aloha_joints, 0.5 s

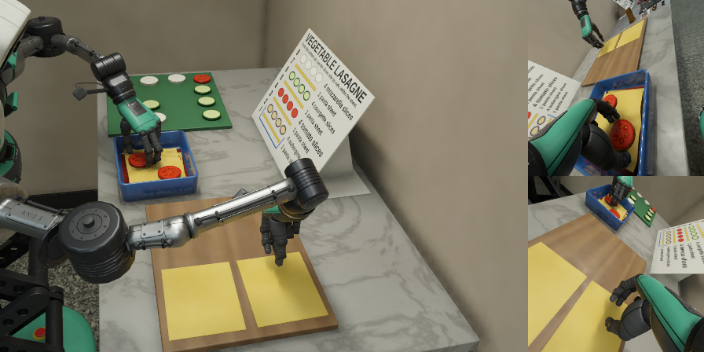R joints 103 47 -75 53 107 -96 -78, 611 -348 66, -1 -18 -98, 4 98 -18, 27, tips 15 26 124, 24 68 126, 6 68 126, -10 41 65, -21 39 59. L joints 95 67 -78 137 81 -59 17, 411 91 37, 0 0 -100, -58 81 0, 62, tips 15 -8 124, 24 -85 125, 6 -85 125, -10 -40 66, -21 -39 59. Torso joints 158. Base. Camera 317 -1045 771, 28 77 -57, 95 -30 6
[1.661, 1.175, -1.360, 2.383, 1.409, -1.033, 0.291, 0.64, 0.015, -0.008, 0.124, 0.024, -0.085, 0.125, 0.006, -0.085, 0.125, -0.010, -0.040, 0.066, -0.021, -0.039, 0.059, 1.791, 0.820, -1.306, 0.923, 1.872, -1.681, -1.368, 0.29, 0.015, 0.026, 0.124, 0.024, 0.068, 0.126, 0.006, 0.068, 0.126, -0.010, 0.041, 0.065, -0.021, 0.039, 0.059, 0.158, 0.000, 0.000, 0.000]

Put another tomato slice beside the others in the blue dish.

[1.701, 1.166, -1.316, 2.373, 1.478, -1.080, 0.287, 0.64, 0.015, -0.008, 0.124, 0.024, -0.085, 0.125, 0.006, -0.085, 0.125, -0.010, -0.040, 0.066, -0.021, -0.040, 0.059, 1.791, 0.820, -1.306, 0.924, 1.872, -1.681, -1.368, 0.28, 0.015, 0.026, 0.124, 0.024, 0.068, 0.126, 0.006, 0.068, 0.126, -0.010, 0.041, 0.065, -0.021, 0.039, 0.059, 0.158, 0.000, 0.000, 0.000]
